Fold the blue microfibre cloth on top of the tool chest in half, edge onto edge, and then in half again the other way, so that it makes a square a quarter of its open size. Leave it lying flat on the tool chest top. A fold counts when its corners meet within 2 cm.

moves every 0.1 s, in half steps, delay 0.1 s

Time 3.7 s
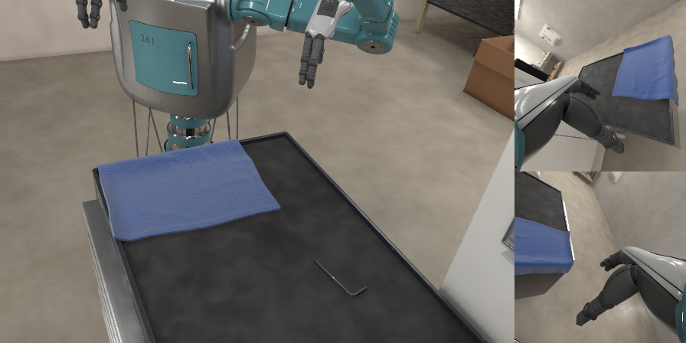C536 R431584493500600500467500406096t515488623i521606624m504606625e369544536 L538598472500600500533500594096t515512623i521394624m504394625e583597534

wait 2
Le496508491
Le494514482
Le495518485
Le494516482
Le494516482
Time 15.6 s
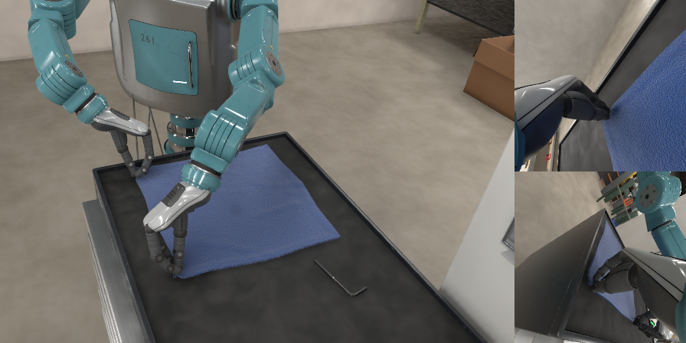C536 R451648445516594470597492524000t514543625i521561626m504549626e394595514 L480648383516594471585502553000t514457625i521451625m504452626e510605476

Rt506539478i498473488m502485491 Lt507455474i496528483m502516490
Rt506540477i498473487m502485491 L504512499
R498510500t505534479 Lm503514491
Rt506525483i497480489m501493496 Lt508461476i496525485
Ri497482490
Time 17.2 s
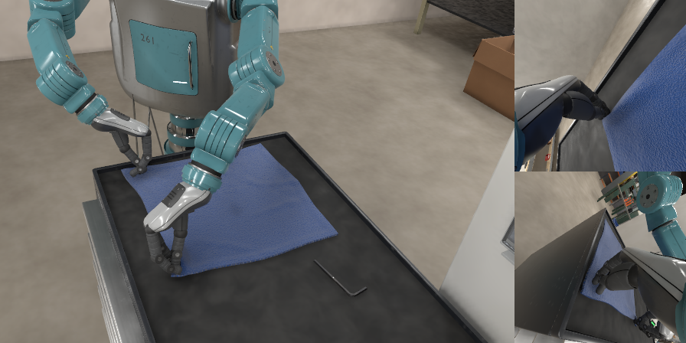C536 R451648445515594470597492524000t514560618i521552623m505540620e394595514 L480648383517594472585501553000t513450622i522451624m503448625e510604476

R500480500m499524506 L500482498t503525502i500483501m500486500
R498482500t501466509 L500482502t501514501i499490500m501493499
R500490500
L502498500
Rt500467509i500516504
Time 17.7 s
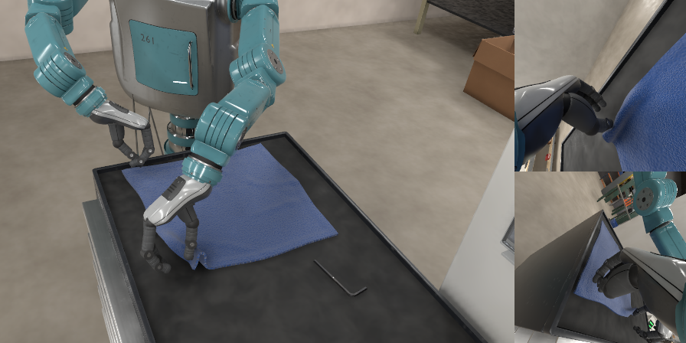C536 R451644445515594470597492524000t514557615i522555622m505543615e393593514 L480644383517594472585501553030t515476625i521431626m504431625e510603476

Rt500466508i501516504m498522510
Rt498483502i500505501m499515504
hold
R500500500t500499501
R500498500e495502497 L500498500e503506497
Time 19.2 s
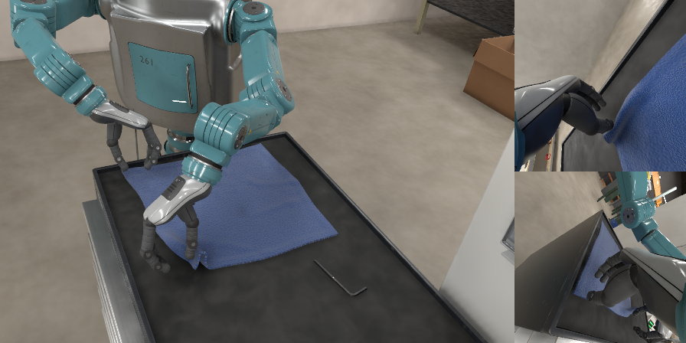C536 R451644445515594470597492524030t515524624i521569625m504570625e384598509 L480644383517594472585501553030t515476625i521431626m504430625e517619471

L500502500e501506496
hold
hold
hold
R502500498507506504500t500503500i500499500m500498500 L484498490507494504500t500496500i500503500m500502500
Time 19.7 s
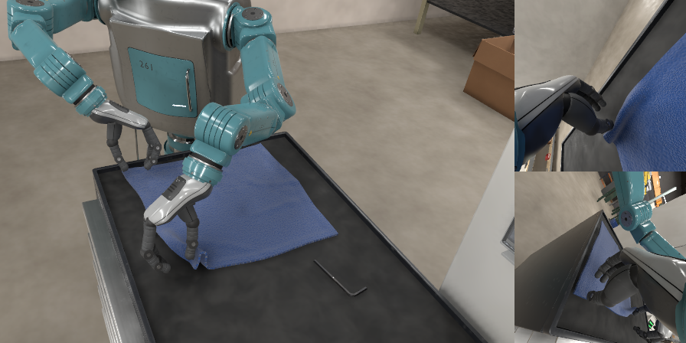C536 R451643445515594470597492524030t515524624i521569625m504570625e383598509 L480644383517594472585501553030t515476625i521431626m504430625e517619470

R505498497515514507500t500504499m500499500e525502497 L471490482512488509500t500495499i500503499m500501499
R505498497517518508500t501515496i500492498m500495498 L475484482516486512500t501488497i500507498m500503499
R507498497517518506500t500501500i500497500m500497500 L490482488516484512500t500498500i500501500m500501500
R507496497517518506500t501507498i500496499m500497499 L499480496516484512500t500494499i500504500m500502500e448418505
R507498497519518506500t500494502i500502501m500500501 L513488507516482512500t501490497i500507498m500504499e474444505
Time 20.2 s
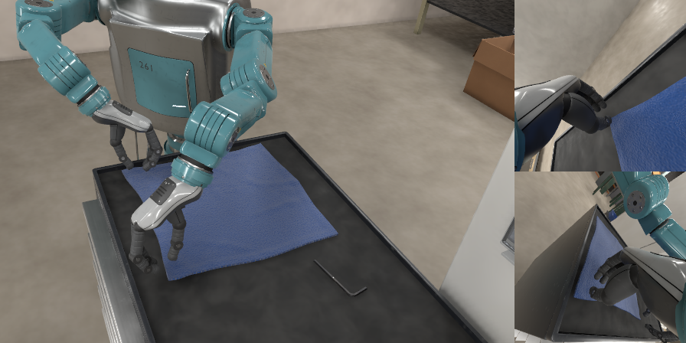C536 R452643444507598482599495510018t515532623i521564624m504566625e391598508 L475641380511598486578501562019t516468624i521436625m504433625e502602469

R505500495521520507500t500505499i500497500m500499500 L525498509516482514500t499504501i500499501m500501501e505480503
R507498495517518506500t499495502i500504501m500501501 L531506509514484513500t499508502m500500501e529514498
R504500499514512503500i500501501 L527512508510488510500i500494501e535534497
R500500498508506502500t500495501 L513506505505494505500i500498500e525526497
L505500503
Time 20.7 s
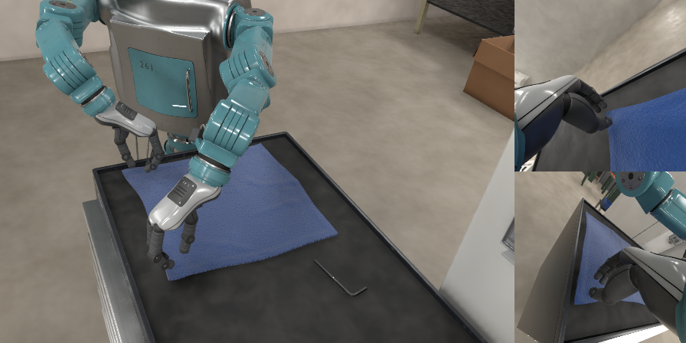C536 R453643444501600497600499495022t515529624i521566625m504566625e403598509 L481641382501600498569500572022t515472625i521435625m504434625e507604469

hold
hold
hold
L500502500
R490508498500504500500 L500514502500496500500
R478518497500508500500 L501530504500492500500
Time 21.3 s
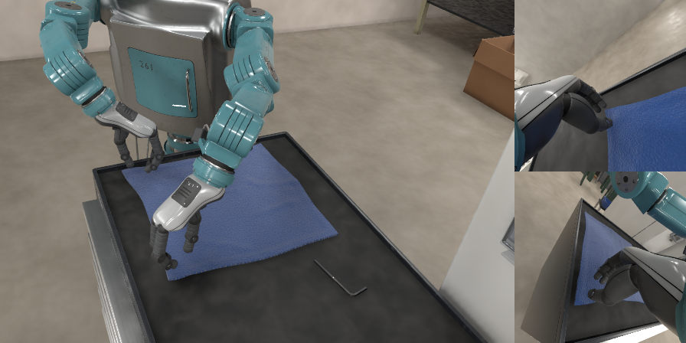C536 R453643444501600497600499495023t515528624i521565626m504566625e401598509 L481641383501600498569501573023t515472625i521434625m504434625e509606468

R478524497502506500500 L501536504500492500500
R490526498 L500530502
R500522500 L502520500
R502514500 L500512500
R500512500 L500514500
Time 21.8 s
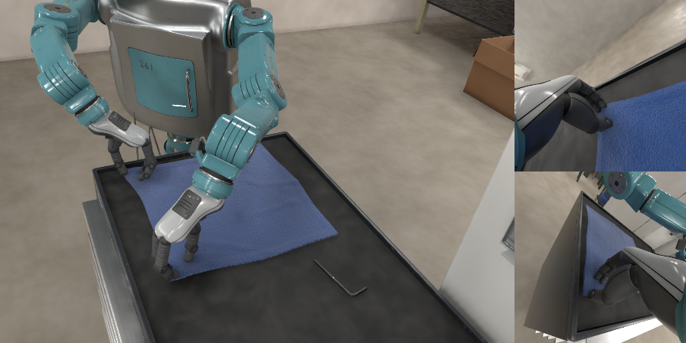C536 R450648444501600498600499491023t515528624i521565625m504566625e397600508 L481648383501600498565501576023t515472625i521434625m504434625e512614469

R500510500i501501500
hold
Lt501500500
hold
Ri500501500
Rt501501500m500499500 Lt501498500i500501500m500501500
Rt501505500i500496500m500495500 Lt501495500i500505500m500505500
R500508500
Rt500504500m500495500 L500510498502500500500t500495500i500505500m500505500
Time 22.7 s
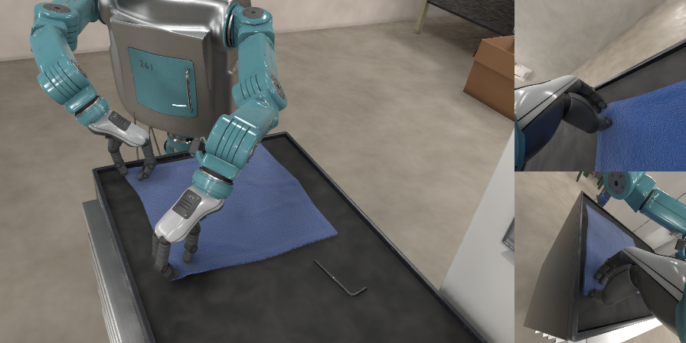C536 R450648444501600498600499491017t515531624i521563625m504562625e397600508 L481648384501600498565501576016t515469625i521438626m504438625e512614469

Rt500504500i500496500m500495500 Lt500495500i500505500m500505500
Rt500504500i500496500m500495500 Lt500495500i500505500m500505500
Rt500504500i500495500m500495500 Lt500494500i500506500m500505500
R498508498t500504500i500495500m500495500 Lt500494500i500506500m500505500
Rt500504500i500495500m500494500 Lt500493499i500506500m500505500
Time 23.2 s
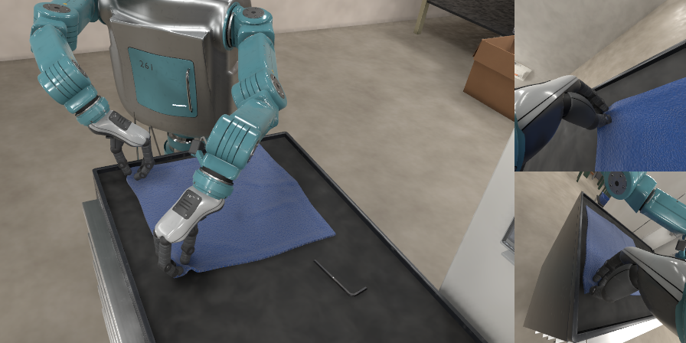C536 R450648444501600498600499491007t515536624i521558626m504556626e397600508 L481648383501600498565501576004t516464625i521445626m504446625e512614469

Rt500505500i500494500m500494500 Lt499492499i500506499m500505500
Rt500505500i500494500m500494500 Lt499497499i500507498m500505500
Rt500505500i500493499m500493499 Li500504499m500505500
Rt500506500i500492498 Lt500487496i499508497m500503498
Rt500507499m500499499 Lt501477492i498514494m500505496
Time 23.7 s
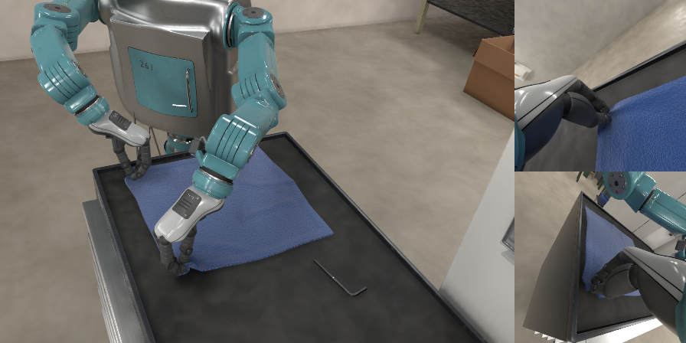C536 R450648444501600498600499491000t515540625i521551626m504550626e397600508 L481648383500600498565501576000t516464626i521449626m504451626e512614469

Rt500507499 Lt502468487i498519491m501507495
Rt501509497i499494498m501495498
Rt503518492i498488495m501491496 L502512498
Rt504527487i498483492m501489495
Ri498482491 Li499520491
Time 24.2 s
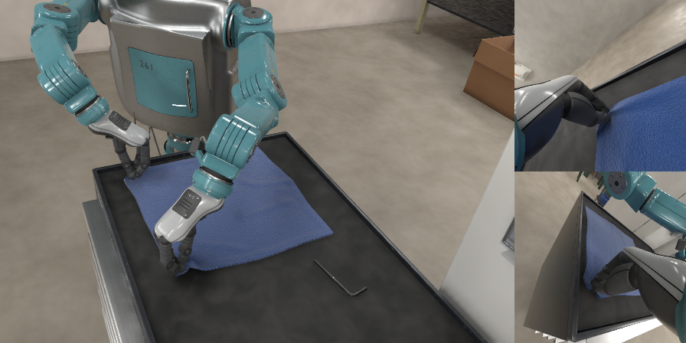C536 R450648444501600498600499491000t512544624i520548625m504547625e397600508 L481648384501600498565501576000t516462625i520449626m505451625e512614469

Ri499483492m501491495
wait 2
R500498500 L502502498
R500490500 L502494498
R500480498 L500484498
R500474500 L500476500
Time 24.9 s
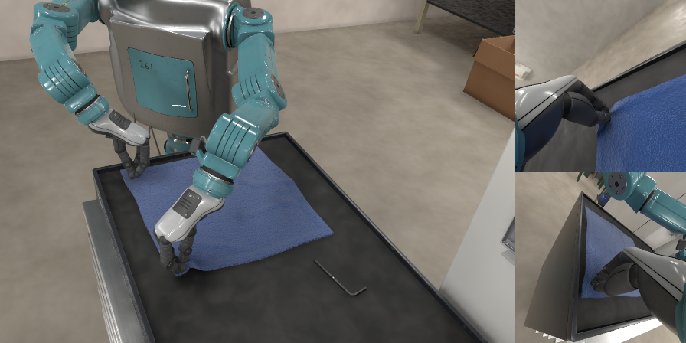C536 R450646444500600498600500491000t512546624i521548625m503547625e397599508 L481647383501600499565500576000t516462625i520449626m505450625e512613469

L500482500
R500496500 L500496500
Rt503497501i500501500m501502500
R500500500i500502500m501503500 L500500500
Rt502499501
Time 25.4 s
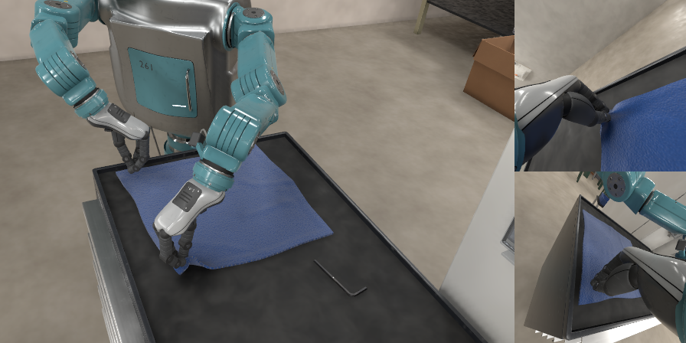C536 R450643444500600498600499491000t513544624i521550626m504549625e398598508 L481644383501600498565501576000t516462625i520449626m505450625e511611469

Rt503513495i499491496m501497498
hold
Rt502504498i500495499m500499499
Rt501500500i500498500m499500500
Rt501500499
Rt501500499i500499499
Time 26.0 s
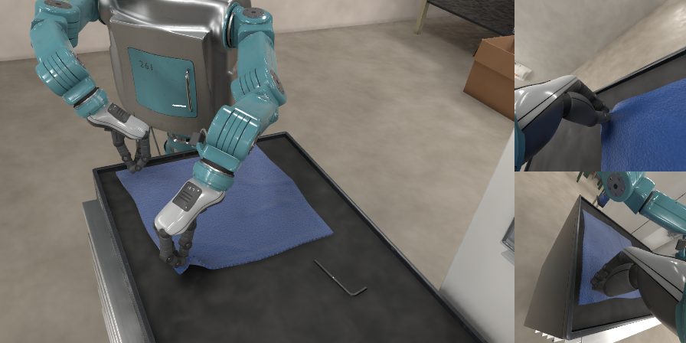C536 R450643444500600498600499491000t514544624i522551626m504550625e398598508 L481644383501600498565501576000t516462625i520449626m505450625e511611469

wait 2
Rt501503499
Ri500501500
Rm501499499
hold
Rt501503499
Ri501502500
R498500498t501496500i502509502m500506501 L497500503
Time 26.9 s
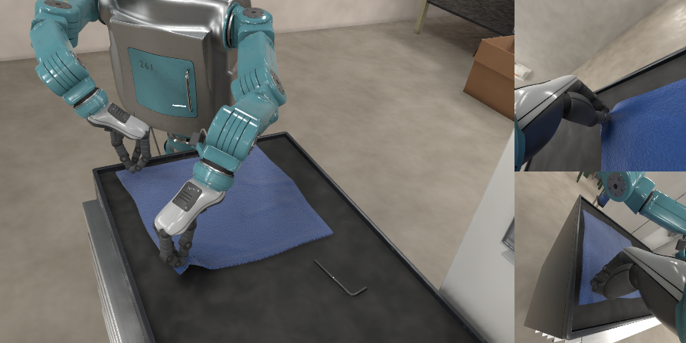C536 R450643444500600498600499491000t513541624i522548625m504550625e398598508 L481644383501600498565501576000t516462625i520449626m505450625e511611469

R499502496t501485500i502519502m500515501 L497500505
R501504496t501479500i501524501m500518501 L496502507
R499504494500502500500i500520500m500516500 L496502507
R499502494i499511499 L496500507
R499502496t500497500i499503499 L499500506
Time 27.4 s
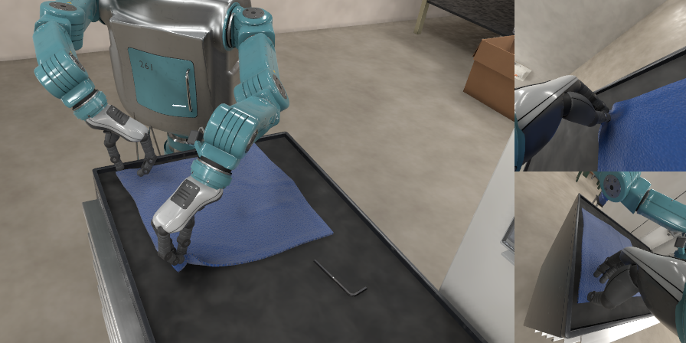C536 R449644442500600498600499490036t514521624i523573627m504571626e401599509 L480644385501600498565501576000t516462625i520449626m505450625e513614469

Ri499500499
Rt501500501
Rt501501501i499500500
Ri499499500
hold
Rt500501500
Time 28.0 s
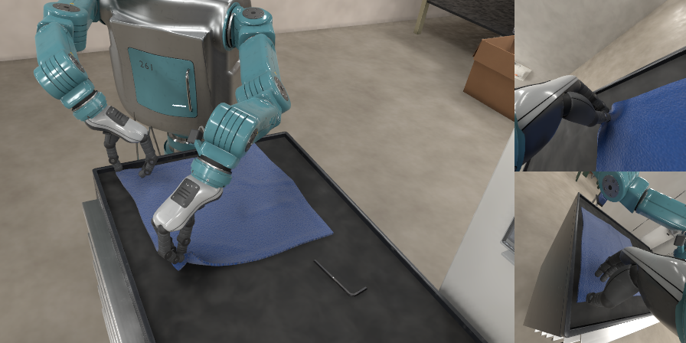C536 R449644442500600498600499490036t515521625i521572626m504572626e402599509 L480644386501600498565501576000t516462625i520449626m505450625e514615469

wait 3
R500504500500498500500
R500512500
R502520500
R500522500
R500516500
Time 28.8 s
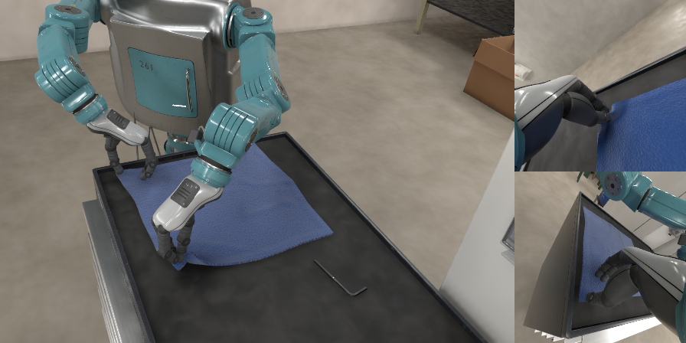C536 R449647442500600498600499491036t515521625i521572626m504572626e402601508 L480644386501600498565501576000t516462625i520449626m505450625e514615469

R500512500
Rt501500500
R500510500
hold
hold
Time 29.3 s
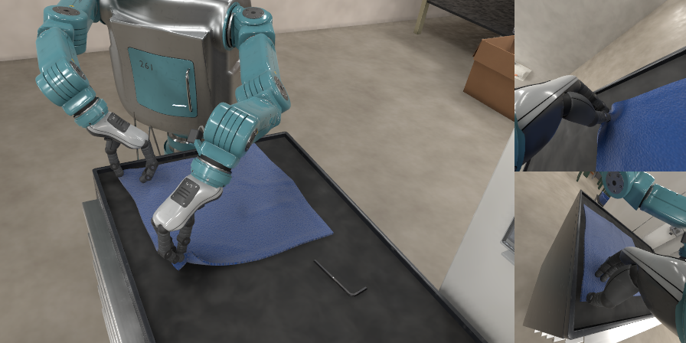C536 R449648442501600498600499491036t515521624i521572626m504572625e402601508 L480644386501600498565501576000t516462625i520449626m505450625e514615469

Rt501501500i500499500m500499500
R500508500t501505500i500494500m500495500
L500500500
Rt500505500i500494500m500495500
Rt500505500i500494500m500495500
R498506500t500505500i500494500m500495500
Rt500505500i500494500m500495500
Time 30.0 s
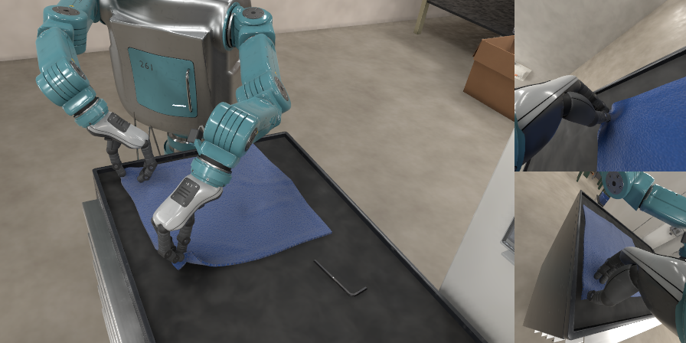C536 R450648442501600498600499491024t515526625i521565626m504565625e402601508 L480644386501600498565501576000t516462625i520449626m505450625e514615469

Rt500505500i500493500m500495500
R500508498t500505500i500493500m500495500
Rt500505500i500493499m500495500
Rt500505500i500492499m500495500
R498508500t500506500i500493499m500495500
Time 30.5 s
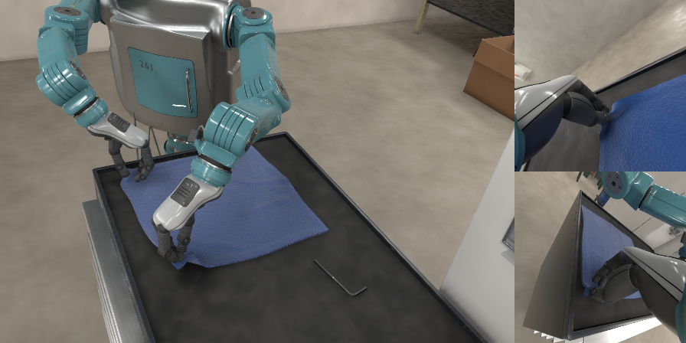C536 R450648442501600498600499491009t515533625i521556626m504558625e402601509 L480644386501600498565501576000t516462625i520449626m505450625e514615469

Rt500506500i500494500m500495500
Rt501506500i500494499m500495500
Rt501507499m500495499
Rt501503499m500494500
Rt501510497i499494498m500498499
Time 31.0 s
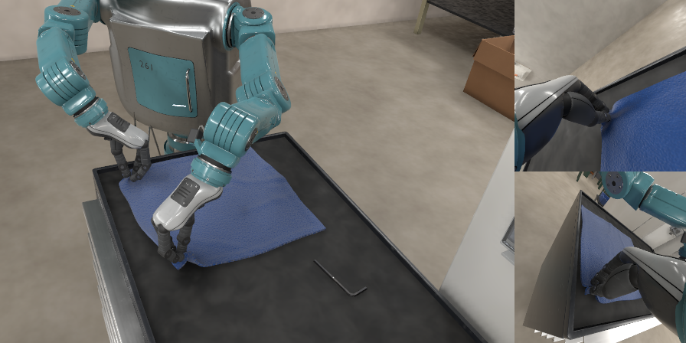C536 R449647442500600498600499491000t514537626i522550626m504551626e402601509 L480644386501600498565501576000t516462625i520449626m505450625e514615469

R500506500t502520493i498488495m500495497
Rt503529488i497482492m501493495
R500508500t504530487i498481491m501491495
hold
hold
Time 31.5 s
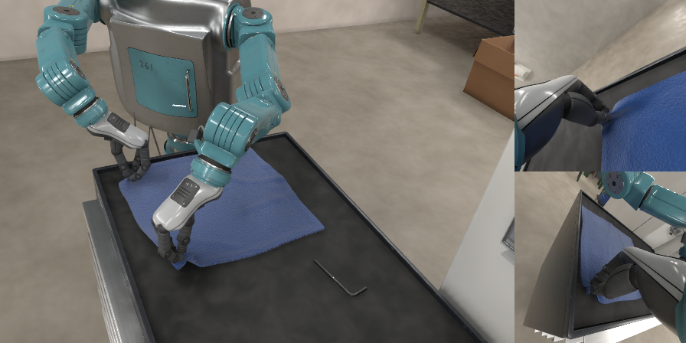C536 R449648442500600498600499491000t514539625i521547624m505551626e402601508 L480644386501600498565501576000t516462625i520449626m505450625e514615469

Rt504529487
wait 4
R487496493494496499500 L487494493494504499500
R472486486490492498500 L472486486488506497500
R459472481484490497500 L461478481482508496500
R457462481481488494500 L457474481478510497500
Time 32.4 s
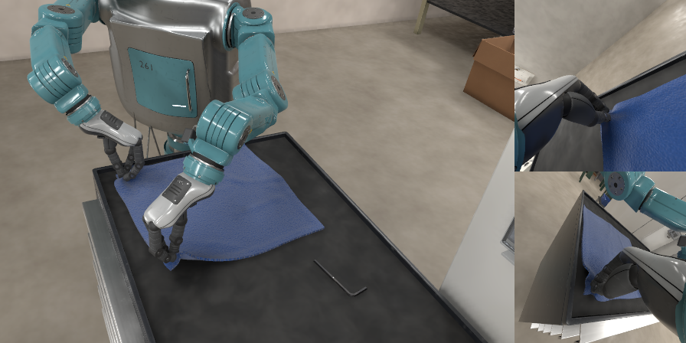C536 R445645440502600491600498496000t514539625i520546624m505552626e397600508 L475641383502600491568505573000t516462625i520448626m505450625e511614469

R452454477477484493500 L453468480472512496500
R452452477473482492500 L454462478468514495500
R457448481472482490500 L461458481468514497500
R468448485472482488500 L472456488467512499500
R491452494472482488500 L495456495467512503500
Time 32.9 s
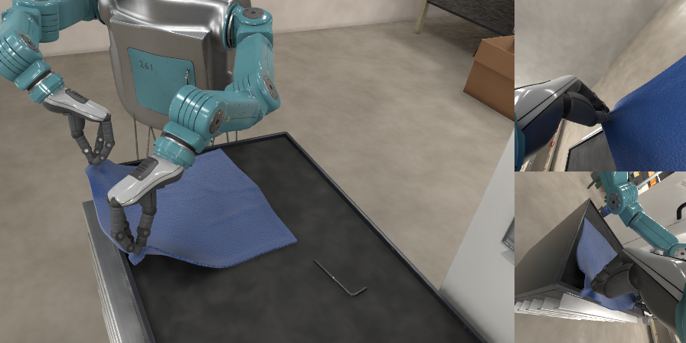C536 R434631434513594468599490513000t512542624i520546624m505550625e384595509 L464630377502593463577522560000t516462625i520448626m505450625e509615469

R513456505474482488500 L520458504468512505500m500508495
R539466519480484488500 L549466521480512508500
R563478530486486489500t505517493i499493496m500495497 L571478530489512512500
R578490535491490492500 L583490532499512514500
R578496535495492495500t505520492i500491495 L585498533507514514500
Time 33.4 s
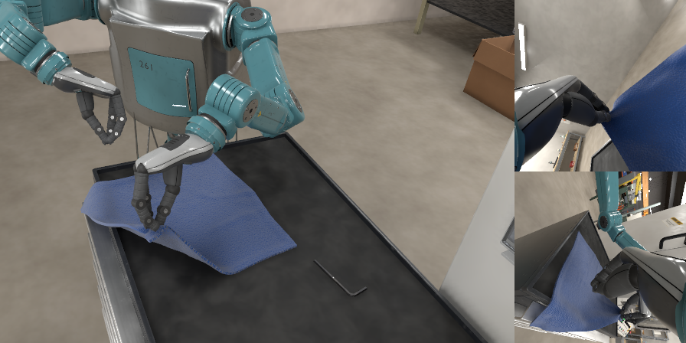C536 R446623438527585455595485529000t512542624i519548624m505550625e377594511 L477622382489585449580538547000t516461625i520448626m505450625e526624473

R576500535499490496500t506526489i500485493m500492496 L585502533513516517500
R574504534501490496500t504518492i500491496m500495497 L584504530517518518500
R567510531505492497500t503508497i499497499m499498499 L575510524521518519500
R556516524506494499500t502500500i500501501m499500500 L563516520525520518500
R549520521506494499500t502500499i500501500 L555520518525518516500
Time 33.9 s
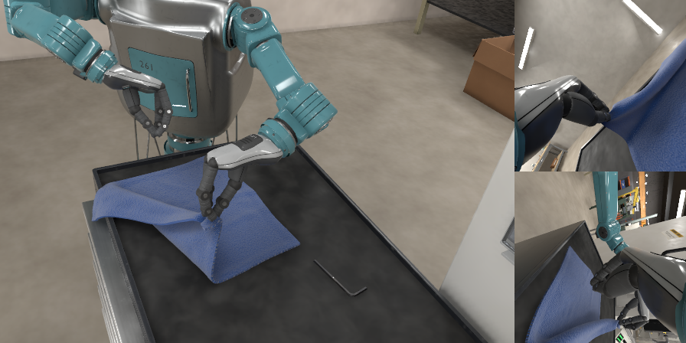C536 R465625447532585459592482535000t513543624i522549625m504551625e384594509 L497624390468589466580544540000t516461625i520448626m505450625e536623476

R545522518506496501500 L550522517524514513500
R539522517506498501500 L542522515520512510500
R532522515506498501500 L532520511515510507500
R519514508 L519514506509506504500
Rm501499499
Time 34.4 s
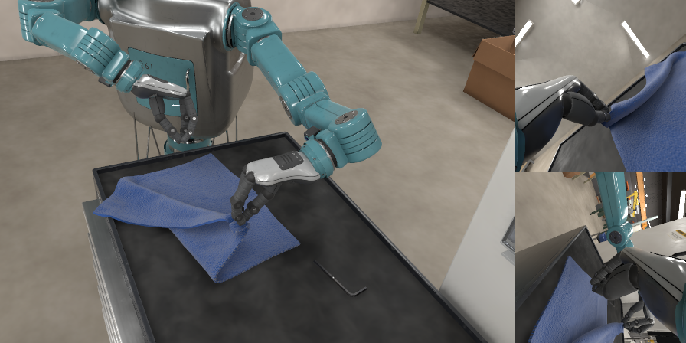C536 R474630451532588464591481537000t513542623i522550625m503551626e391596509 L507629394457589484580545539000t516461625i520448626m505450625e536615474

hold
hold
Rt501503500m500499500
hold
R485494503502506500500t501500500i500502501m500501500 L505502503500498498500
R464486507502514498500t501492500i501509501m500509500 L516506510501498496500
